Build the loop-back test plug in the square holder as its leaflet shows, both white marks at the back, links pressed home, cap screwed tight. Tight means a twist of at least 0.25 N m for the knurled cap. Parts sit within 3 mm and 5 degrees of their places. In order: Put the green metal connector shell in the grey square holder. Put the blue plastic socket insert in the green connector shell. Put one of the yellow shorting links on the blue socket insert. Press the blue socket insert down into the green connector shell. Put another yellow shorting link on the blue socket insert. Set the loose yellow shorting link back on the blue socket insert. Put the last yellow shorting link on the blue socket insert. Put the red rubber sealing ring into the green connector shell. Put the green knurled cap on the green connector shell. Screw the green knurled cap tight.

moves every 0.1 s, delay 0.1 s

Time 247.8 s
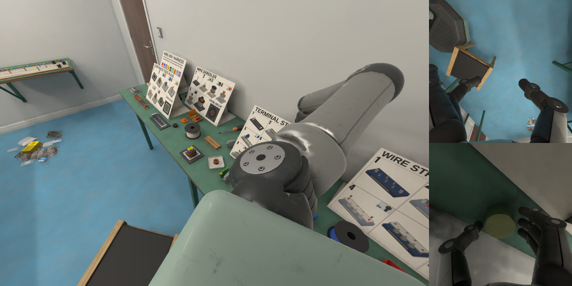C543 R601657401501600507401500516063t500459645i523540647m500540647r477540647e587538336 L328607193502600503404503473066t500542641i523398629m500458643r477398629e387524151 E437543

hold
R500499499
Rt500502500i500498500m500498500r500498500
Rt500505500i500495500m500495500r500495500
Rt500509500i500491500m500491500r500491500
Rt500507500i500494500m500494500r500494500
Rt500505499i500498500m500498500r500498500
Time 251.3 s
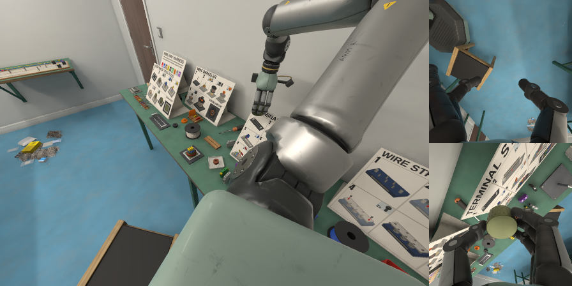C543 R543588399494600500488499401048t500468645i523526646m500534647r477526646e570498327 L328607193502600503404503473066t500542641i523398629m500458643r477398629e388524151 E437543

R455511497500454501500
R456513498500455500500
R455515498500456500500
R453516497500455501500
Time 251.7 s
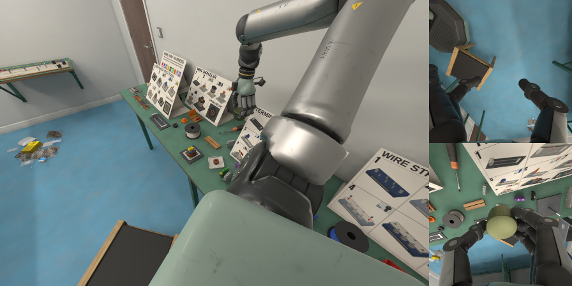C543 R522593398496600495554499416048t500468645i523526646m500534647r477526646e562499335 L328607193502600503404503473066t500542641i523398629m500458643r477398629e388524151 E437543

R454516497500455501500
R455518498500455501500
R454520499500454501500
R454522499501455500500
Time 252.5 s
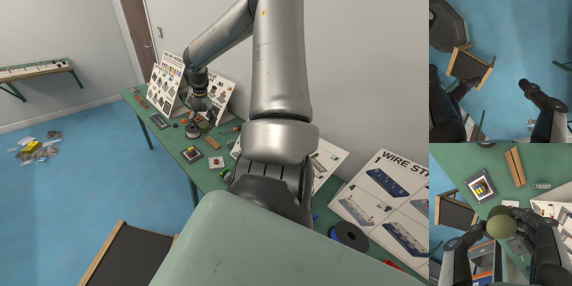C543 R482613398505600494593498538048t500468645i523526646m500534647r477526646e527500351 L329607193502600503404503473066t500542641i523398629m500458643r477398629e388524151 E437543

R462538501501456501500e461525516
R470543501501458501500
R479545500500463501500
R489534500500478501500
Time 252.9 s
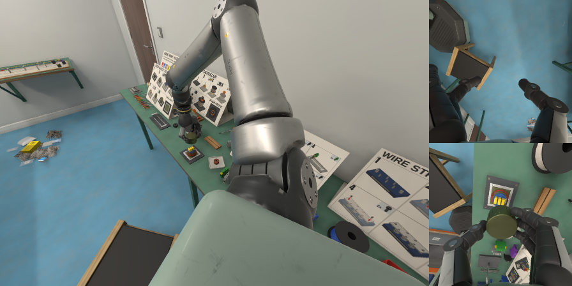C543 R466632398507600498550498586048t500468645i523526646m500534647r477526646e509509357 L329607192502600503404503473066t500542641i523398629m500458643r477398629e388524151 E437543

R496522501
R500513500
R502508500
R502504501501500501500
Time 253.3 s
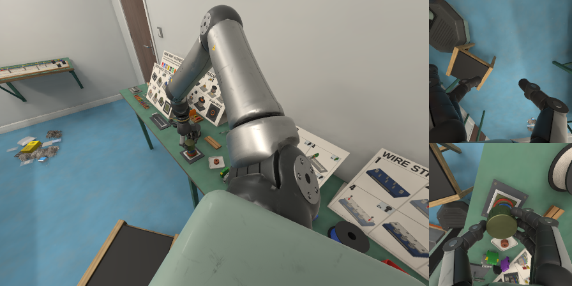C543 R464642398507600498539499592048t500468645i523526646m500534647r477526646e502516359 L329607192502600503404503473066t500542641i523398629m500458643r477398629e389524150 E437543

hold
hold
hold
R503498502
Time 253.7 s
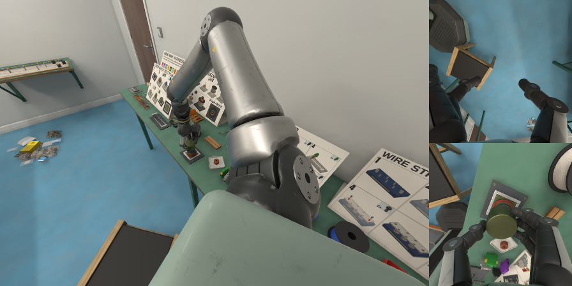C543 R464643399506600499539498592048t500468645i523526646m500534647r477526646e502517360 L329607192502600503404503473066t500542641i523398629m500458643r477398629e389524151 E437543

R505499504
R505504504496500501500
R504508504493500503500
R503510504493500503500
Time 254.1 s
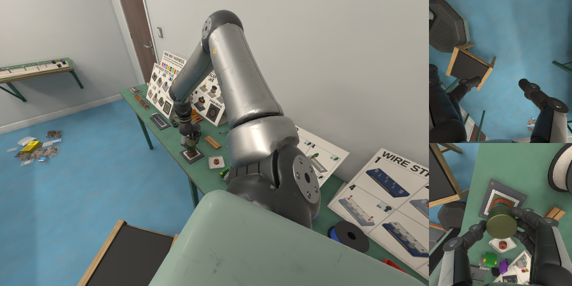C543 R466644400505600495539503592048t500468645i523526646m500534647r477526646e503518361 L329607193502600503404503473066t500542641i523398629m500458643r477398629e388524151 E437543

R502509503494500502500
R502506501496500502500
R501502499499500501500
R500500498
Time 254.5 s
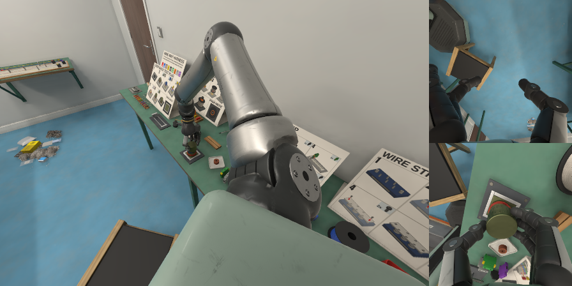C543 R466648401502599487539511592048t500468645i523526646m500534647r477526646e504523363 L329607192502600503404503473066t500542641i523398629m500458643r477398629e389524150 E437543

R500500498
R500500497
R500500497
R500500497503500499500
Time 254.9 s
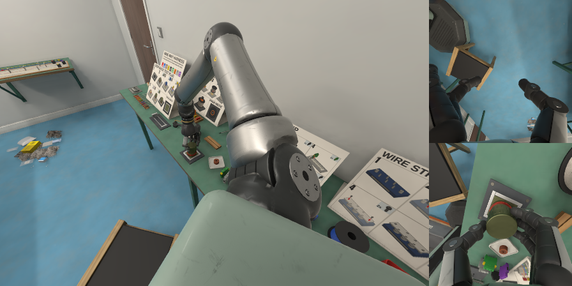C543 R466648401502599488539510592048t500468645i523526646m500534647r477526646e504523363 L329607192502600503404503473066t500542641i523398629m500458643r477398629e388524151 E437543

R499500497506500498500t500509499r500497499
R499500496508500497500
R500500497507500497500
R501501498504500498500
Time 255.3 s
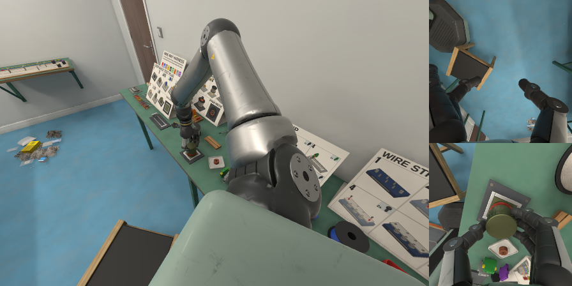C543 R465649400505600497539501592048t500468645i523526646m500534647r477526646e502522362 L329607192502600503404503473066t500542641i523398629m500458643r477398629e388524151 E437543

R501502499
R501502500
Ri500499500m500489498r500499499
Rt500509498
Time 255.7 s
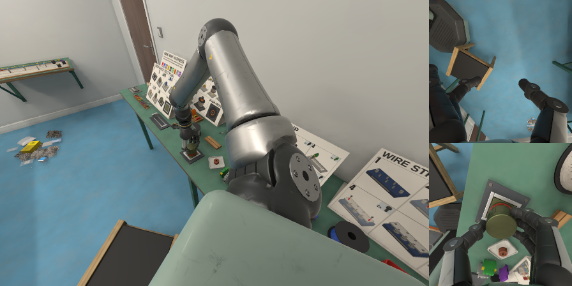C543 R466650400507600499539499592048t500468645i523526646m500534647r477526646e500522362 L329607192502600503404503473066t500542641i523398629m500458643r477398629e388524151 E437543

Ri500500501
hold
hold
R501499500
Ri500499499
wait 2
R501500500501511500500
R501500500501525500500
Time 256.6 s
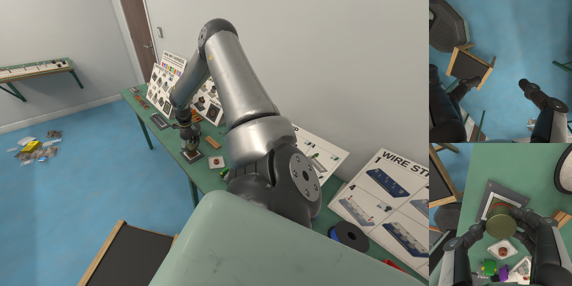C543 R466650400507600499541499591049t500468645i523526646m500534647r477526645e500522362 L329607192502600503404503473066t500542641i523398629m500458643r477398629e389524151 E437543

R501500500500539500500
R501500501500548500500t500510498i500498500m500488498e515516509
R501500501500552500500r500498500
R502500501500554500500
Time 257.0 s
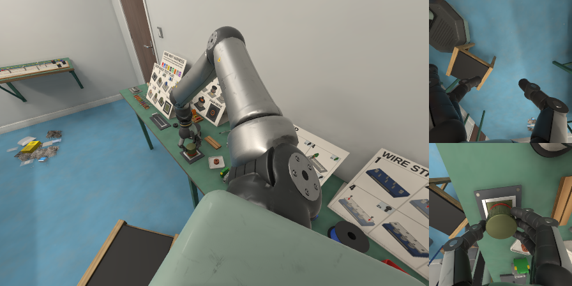C543 R465650400505600495586498551048t500468645i523526646m500534647r477526645e506526364 L329607193502600503404503473066t500542641i523398629m500458643r477398629e389524151 E437543

R502499502500553500500
R502499502500553500500
R502500501500554500500
R502500501500553500500
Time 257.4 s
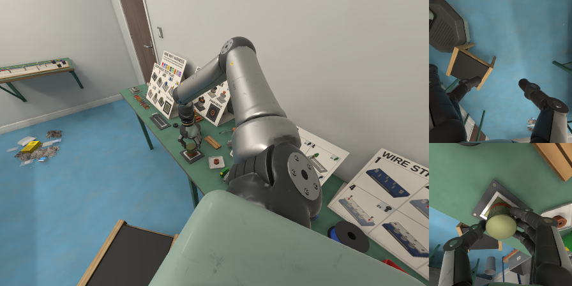C543 R465650401500600493596498473048t500468645i523526646m500534647r477526645e514531367 L329607193502600503404503473066t500542641i523398629m500458643r477398629e388524151 E437543

R502500501500554500500
R502500501500553499500
R502501500500553499500i500499500m500489498r500499500
R502501500501554500500t500509499
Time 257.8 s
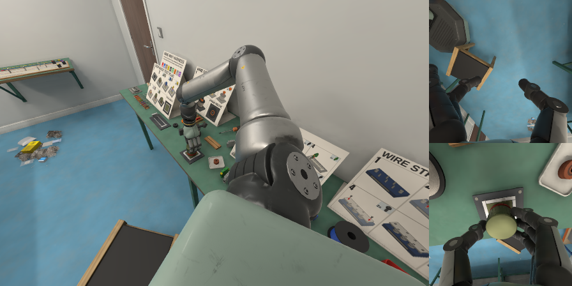C543 R466650401496600495548498412048t500468645i523526646m500534647r477526645e521536369 L329607193502600503404503473066t500542641i523398629m500458643r477398629e388524151 E437543

R503500500501554500500e508503500
R503500500500553500500t500508498i500499499e504500500
R503500499500553500500m500490498e502501500
R503500499500554500500t500507498m500491498e500500500
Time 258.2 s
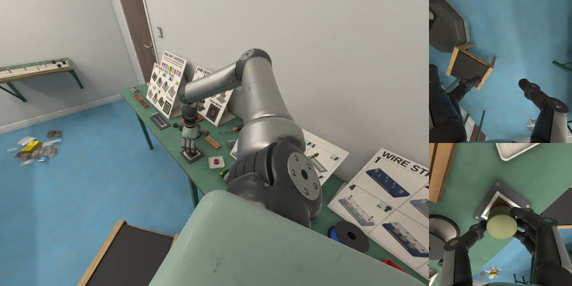C543 R466650401493600500470498405049t500468645i523527646m500534647r477526646e526539369 L329607193502600503404503473066t500542641i523398629m500458643r477398629e388524151 E437543

R502500498500554500500i500499500m500488498r500499500e497499500
R502500498501554499500t500508498i500498499m500487497r500498499e493497500
R502500498501553499500t500509498i500497499m500486497r500497499e489495500
R501500498500553500500e488496500
